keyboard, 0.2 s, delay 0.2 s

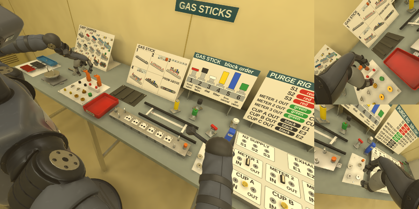R 261 550 310, 0 100 -1, 71 0 71, 26, tips 15 26 124, 24 68 126, 7 67 125, -10 41 66, -22 40 59. L -395 486 800, 0 100 0, -71 -1 -71, 43, tips 15 -18 125, 23 -76 126, 6 -75 125, -10 -40 66, -21 -39 59. Base. Camera 1520, 5 66 75, 100 -8 0

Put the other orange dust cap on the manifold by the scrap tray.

R> d11 f9 w10 q4 middle 0 1 0
